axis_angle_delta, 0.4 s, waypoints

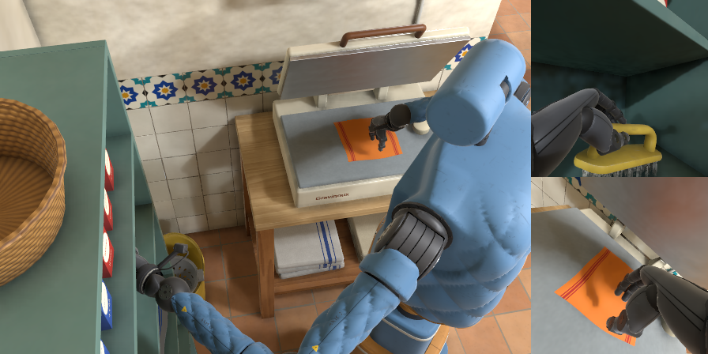R 361 -418 52, -8 6 -100, 72 -69 -10, 40, tips 17 18 124, 26 75 125, 6 75 125, -15 75 121. L 602 509 389, 77 -38 -51, -64 -54 -55, 15, tips 17 -31 123, 25 -61 125, 6 -65 125, -13 -57 121. Camera -81 843 1431, 38 -51 -77, -82 -58 -1

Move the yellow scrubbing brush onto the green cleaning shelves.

right position: 0.0 0.0 0.0; gripper: 4.1; thumb: 0.0 -0.1 0.0; index: 0.0 0.0 0.0; middle: 0.0 0.0 0.0; ring: 0.0 0.0 0.0
left position: 0.0 -0.1 -1.1; rotation: 0.17 0.92 0.34 0.2; gripper: 0.0; thumb: 0.4 -2.4 -0.9; index: -0.1 1.5 -0.6; middle: 0.0 0.8 -0.3; ring: 0.0 0.0 0.0
